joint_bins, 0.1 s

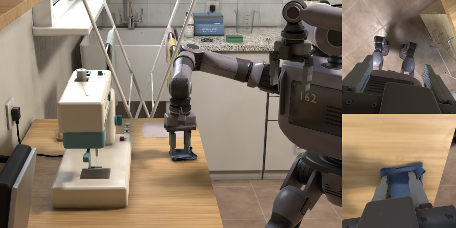R joints 114 55 -116 98 -77 82 -18, 458 -320 18, 0 1 -100, -83 55 0, 36. L joints 145 5 -103 77 -36 97 -111, 341 -3 278, 0 0 -100, 0 -100 0, 94. Torso joints 214. Camera 1745 822 710, -70 -64 -31, -68 74 1

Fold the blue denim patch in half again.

138 127 126 134 129 130 134 98 128 128 128 128 128 128 128 255 128
